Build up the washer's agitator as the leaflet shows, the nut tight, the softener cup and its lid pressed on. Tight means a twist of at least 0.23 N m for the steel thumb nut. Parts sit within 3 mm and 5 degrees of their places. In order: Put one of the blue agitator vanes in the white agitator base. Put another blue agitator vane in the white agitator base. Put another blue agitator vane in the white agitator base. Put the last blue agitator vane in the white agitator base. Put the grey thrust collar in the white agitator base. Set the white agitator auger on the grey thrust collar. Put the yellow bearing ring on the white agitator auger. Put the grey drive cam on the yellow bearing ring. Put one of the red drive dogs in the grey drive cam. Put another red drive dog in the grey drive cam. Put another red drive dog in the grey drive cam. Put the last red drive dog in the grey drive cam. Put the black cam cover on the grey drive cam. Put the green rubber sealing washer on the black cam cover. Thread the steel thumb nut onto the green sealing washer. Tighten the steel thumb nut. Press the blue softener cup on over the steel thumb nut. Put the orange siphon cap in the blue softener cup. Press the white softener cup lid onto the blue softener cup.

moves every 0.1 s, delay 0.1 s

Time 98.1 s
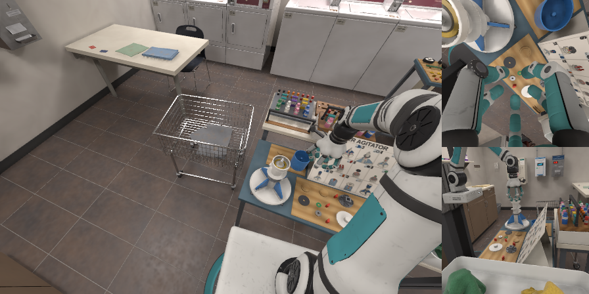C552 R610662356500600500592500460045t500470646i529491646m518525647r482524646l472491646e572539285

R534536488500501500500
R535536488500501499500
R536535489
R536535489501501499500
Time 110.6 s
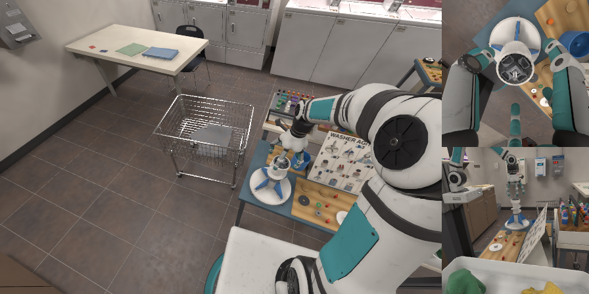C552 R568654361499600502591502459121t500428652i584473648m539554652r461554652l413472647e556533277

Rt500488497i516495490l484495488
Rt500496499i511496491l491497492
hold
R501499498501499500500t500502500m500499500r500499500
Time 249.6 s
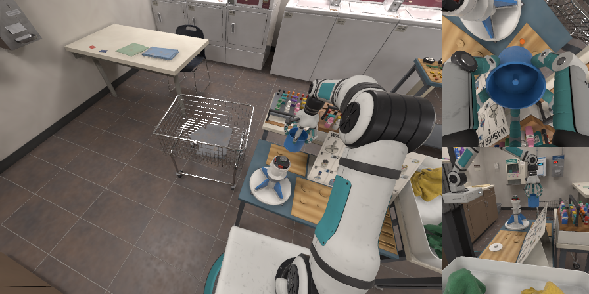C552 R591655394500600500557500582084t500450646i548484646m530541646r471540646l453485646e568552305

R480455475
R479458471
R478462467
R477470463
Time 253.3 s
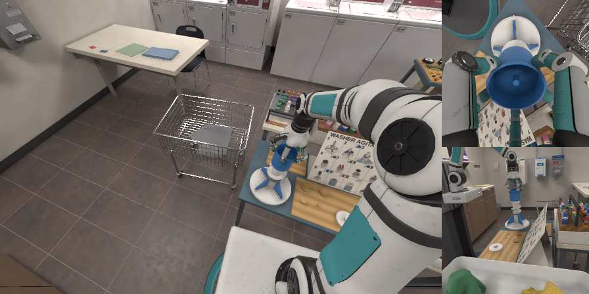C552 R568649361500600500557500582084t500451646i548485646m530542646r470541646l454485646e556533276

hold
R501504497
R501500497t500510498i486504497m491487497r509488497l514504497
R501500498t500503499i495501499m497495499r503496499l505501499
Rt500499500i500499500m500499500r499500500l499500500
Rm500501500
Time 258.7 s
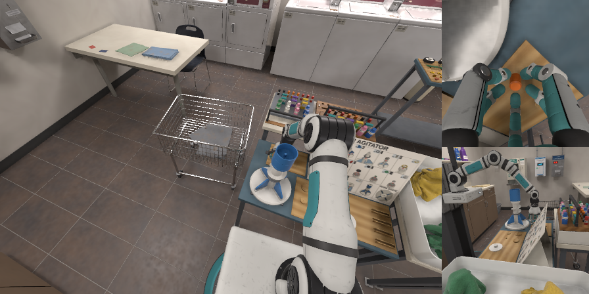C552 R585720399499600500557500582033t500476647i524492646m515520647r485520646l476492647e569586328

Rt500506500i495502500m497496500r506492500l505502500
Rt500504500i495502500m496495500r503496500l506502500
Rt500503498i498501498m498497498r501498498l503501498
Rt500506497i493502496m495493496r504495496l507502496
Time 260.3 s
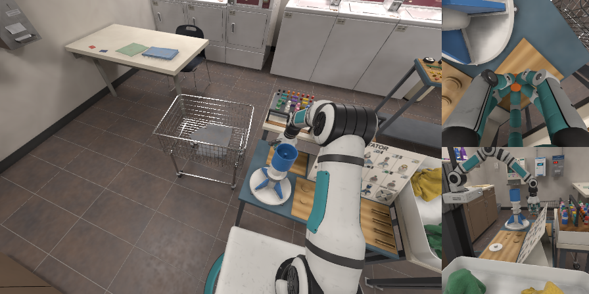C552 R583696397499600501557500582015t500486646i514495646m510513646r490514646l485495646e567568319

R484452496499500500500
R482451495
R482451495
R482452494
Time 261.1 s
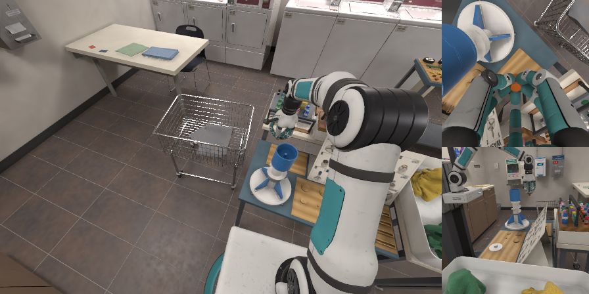C552 R567653391500600500557500582015t500486646i514495646m510513646r490514646l485495646e557546300

R493463468
R498472462
R505482458
R510490457
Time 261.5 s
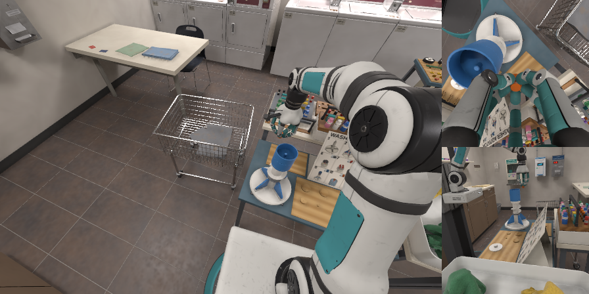C552 R564637378500600500557500582015t500486646i514495646m510513646r490514646l485495646e555536284

R511497464
R509503473
R506510485
R503515494i494503497m493493495r505492495l507502496
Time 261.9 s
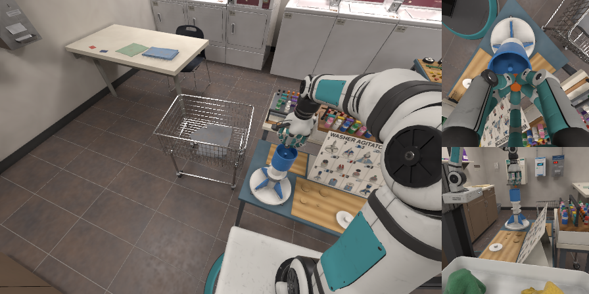C552 R567636363499600500557500582015t500486646i514495646m510513646r490514646l485495646e555531271

R501514498
R501511499
R501506498
hold
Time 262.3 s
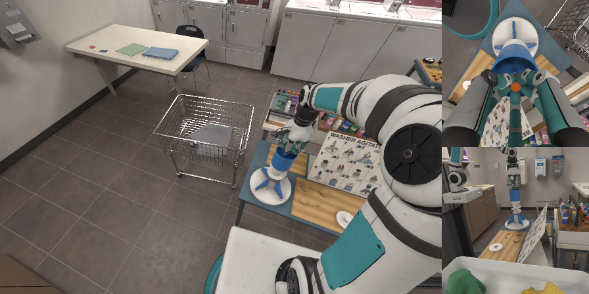C552 R568642361499600500557501582015t500486646i515496646m509513646r490513646l485495646e555532272

hold
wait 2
R500500499
R499502498500500501500
R499503498
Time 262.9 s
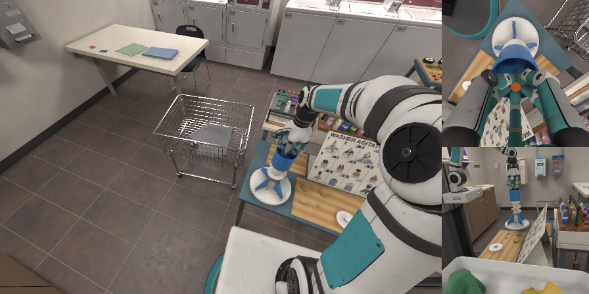C552 R568643361499600500557501582015t500486646i515496646m509513646r490513646l485495646e555532273

R500503498500500501500i494501497m494492495r506493495l507504496
R501504498
R501504498
R501504498
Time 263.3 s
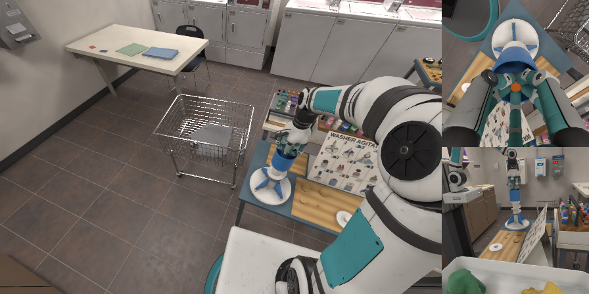C552 R568645361498600500557501582015t500486646i515495646m510513646r491514646l485495646e555532274

R500504499
R500504499
R501503499
hold
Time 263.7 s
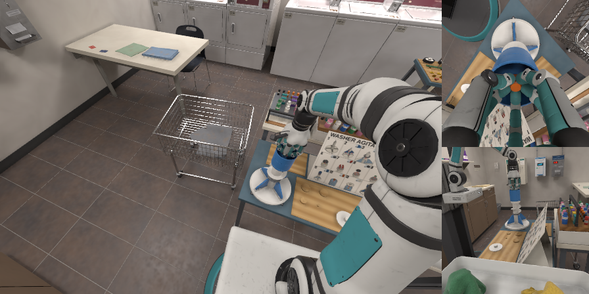C552 R567647361498600499557502582015t500486646i515495646m510513646r491514646l485496646e555533275

R500500498
hold
Rt500507496i494503497m493493495l507502496
Rt500505498i496502498m495495497r504494497l506501498
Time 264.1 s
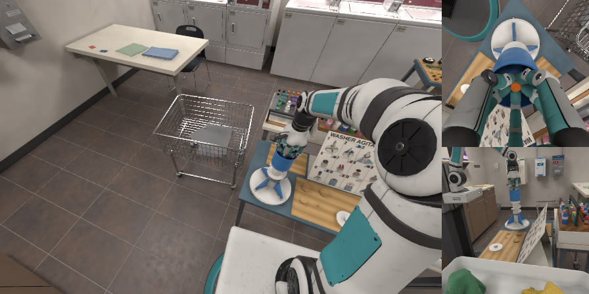C552 R568647361498600500557502582015t500486646i514495646m510513646r491514646l485496646e556533275

Rt500502499i498501499m498498499r501498499l502501499
Rt500499500i500499500m501500500r500501500l499500500
Ri501499500
Rt500499500m501500500r500500499l499500500
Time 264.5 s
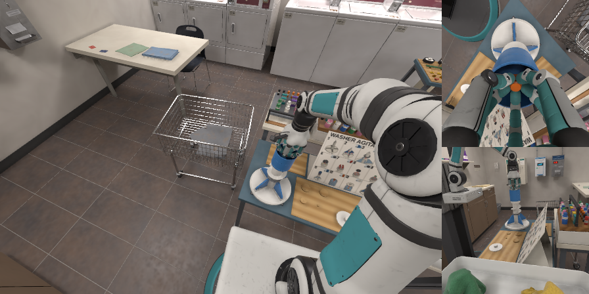C552 R567647361498600499557502582018t500484647i515495646m511514647r490515646l484495646e556533275

R501499499t500499500i501500500m500501500r499501500
Rt500497500i503499500m502503500r498502500l497499500
Rt500494500i505499500m503504499r497504500l495498500
Rm502503500
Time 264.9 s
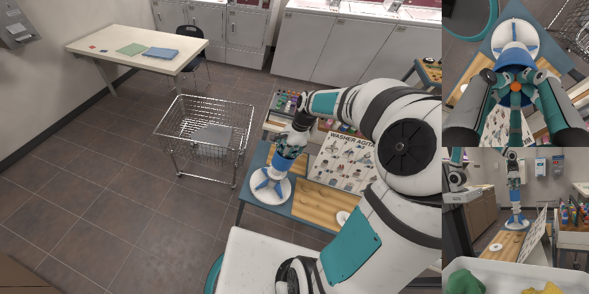C552 R568647361498600499557502582021t500483647i517494646m511515647r489516646l483495646e556533275

Rm501502500
Rr499501501
Rm501502500
hold
Rm501502501r499501501
Rl499499501
R501498499
R501489499
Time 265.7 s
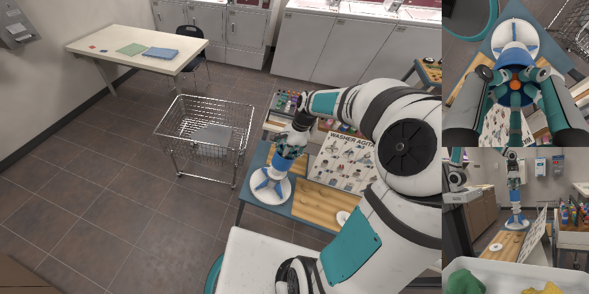C552 R568647361498600500557501582029t500478647i521493646m513518646r487519647l479493646e556533275

R502480498t500498500i502499500m501501500r499501500l498500500
R507480495t500495500i505498501m502503500r497503500l496499500
R515484492t500494500i506498501m503504500r497504500l494499500
R528489487
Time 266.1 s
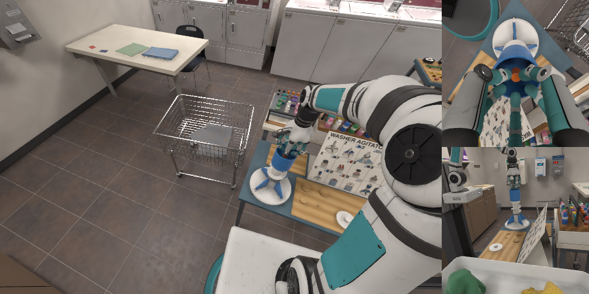C552 R569641360498600500557501582033t500475647i523492646m515520647r485520647l477492647e555532271

R539494482i503499500
R543504480
R543515480
R541525481500500499500
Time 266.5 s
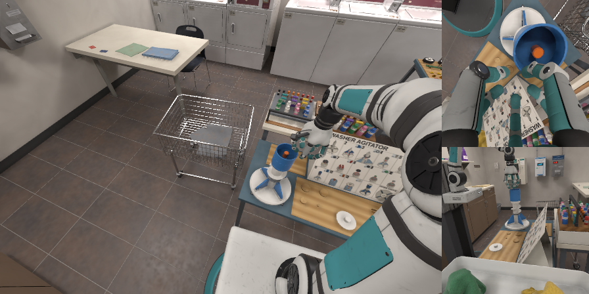C552 R586640353497600500557502582041t500471647i527491647m517523647r483523647l472491647e559531268

R537531482
R534535484
R532537485
R530538483
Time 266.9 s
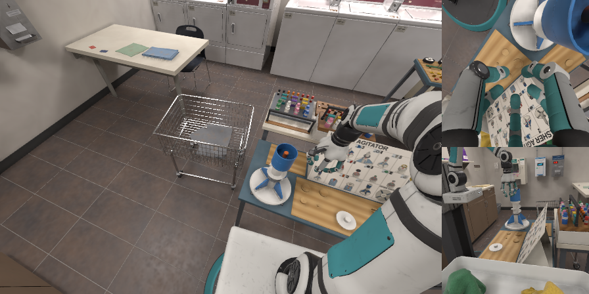C552 R602655346498600500557502582041t500471647i528491647m517523647r483523647l472491647e566534274

R529538482
R529538482
R530539482
R530538481
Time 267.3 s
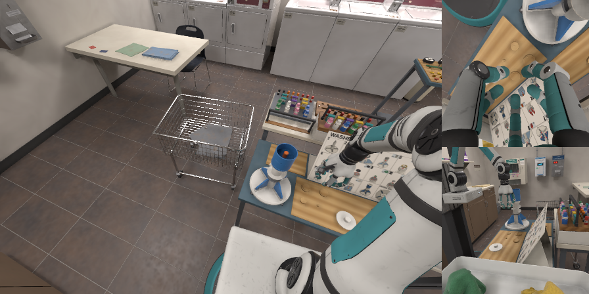C552 R614670339498600500557502582041t500471647i528491647m517523647r483523647l472491647e573537279

R530537479500500498500
R530536478
R531535478
R532533478
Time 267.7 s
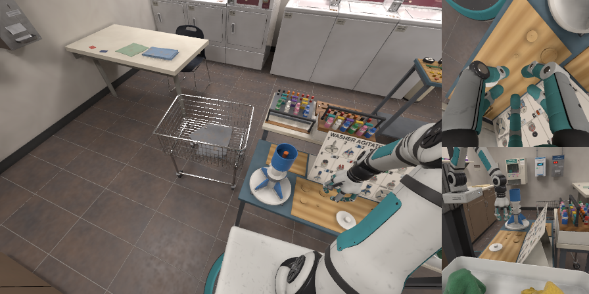C552 R628687331499600499557501582041t500471647i528491647m517523647r483523647l472491647e586545285

R532531477
R533528476
R534526476
R530522479
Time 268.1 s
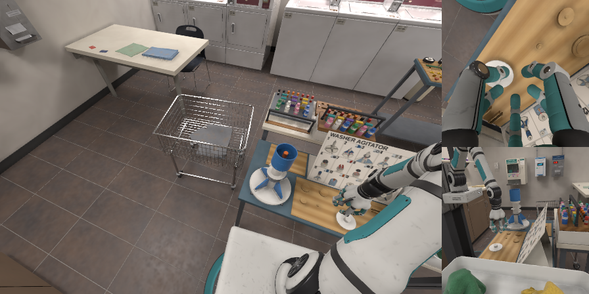C552 R642702321499600500557501582041t500471647i528491647m517523647r483523647l472491647e600554286

R523518482
R513514489
R505511495
R501506498
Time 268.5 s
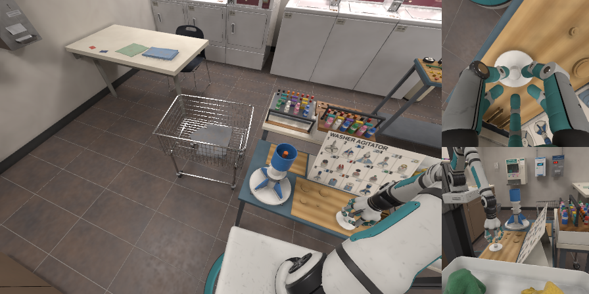C552 R653712313499600500557501582041t500471647i528491647m517523647r483523647l472491647e609562285

hold
hold
R499499500
hold
R499499500
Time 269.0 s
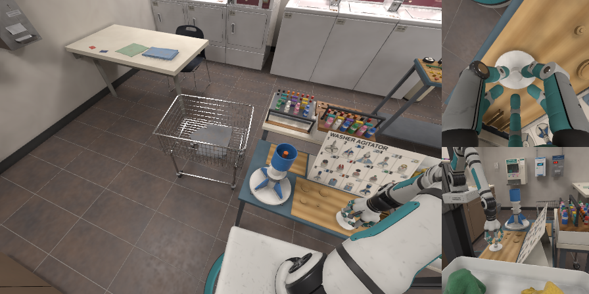C552 R653713313499600499557501582041t500471647i528491647m517523647r483523647l472491647e610563285

R498499500
hold
R499499500
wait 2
R500507499501500500500
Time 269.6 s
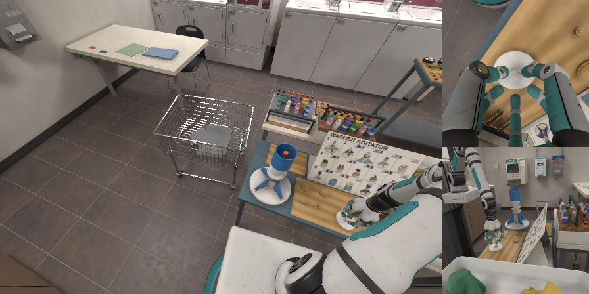C552 R653713313499600499557501582041t500471647i528491647m517523647r483523647l472491647e609562285

R501514499
R501516499
R500515499
R500511499
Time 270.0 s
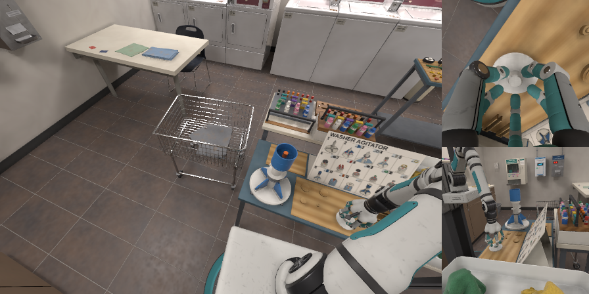C552 R653718313499600500557500582041t500471647i528491647m517523647r483523647l472491647e612566286

R499507499
R499503500500500499500
hold
hold
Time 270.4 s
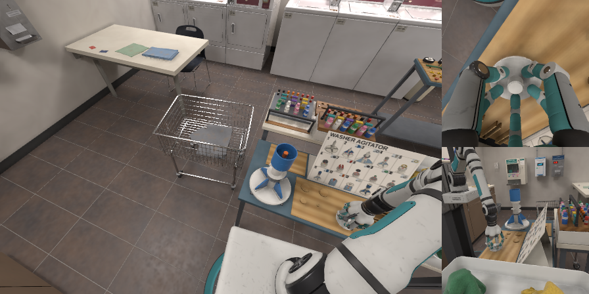C552 R653722313500600500557500582041t500471647i528491647m517523647r483523647l472491647e613569288

Rt500502500i498501500m498498500r502498500l503500500
Rt500506500i494502500m496495500r504495500l506502500
Rt500509500i491503500m494492500r505492500l509503500
Rt500508499i490503499m496495499r504495499l506502499
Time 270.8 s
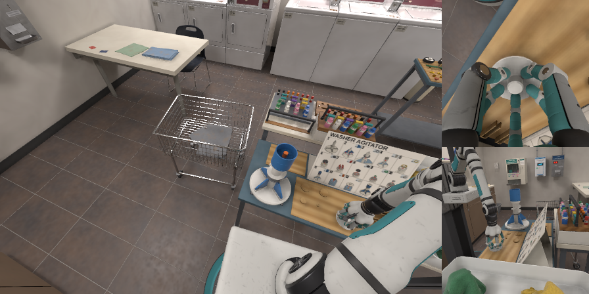C552 R653722313500600500557500582034t500475647i525492647m515520647r485520647l475492647e613569288

Rt500506499i494502499m496494499r504494499l507502499
Rt500501500i498501499m498497499r502497499l503501499
R500499499t500505498i493502496m495492496r506492496l509503496
Rt500510495i486505492m491488492r509488492l514504492
Rt500509495i488504493m492489493r508490493l512504493
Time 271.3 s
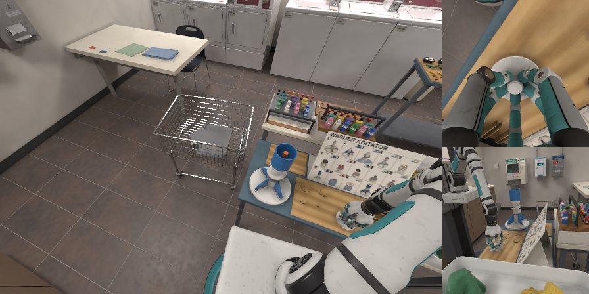C552 R653722313500600500557500582021t500481647i518494646m511515647r489515647l482494646e613569288

Ri489504494
hold
Rl510503495
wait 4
R499499499
hold
hold
R499488499
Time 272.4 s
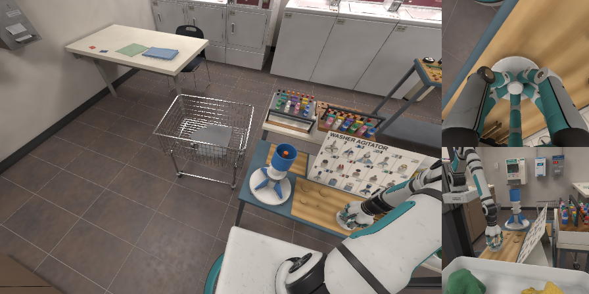C552 R653722313500600500557500582021t500482646i517494646m511515646r489515646l482494646e613569288

R497477500
R489472505
R478472511
R471468515
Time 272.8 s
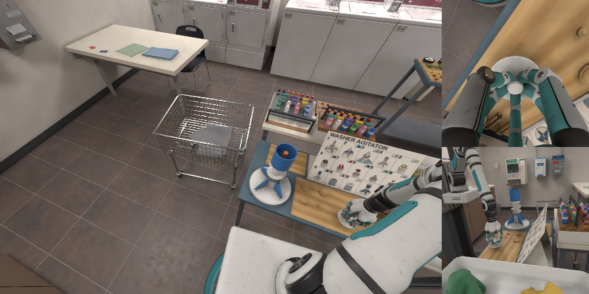C552 R651714314500600500557500582021t500482646i517494646m511515646r489515646l482494646e609563286

R467464517
R466461518i489504494m492489493r508490493l511503494
R467459518t500510495i487505493m491487492r509488492l513504493
R469457516t500511494i485505492m490486490r510487491l515504492
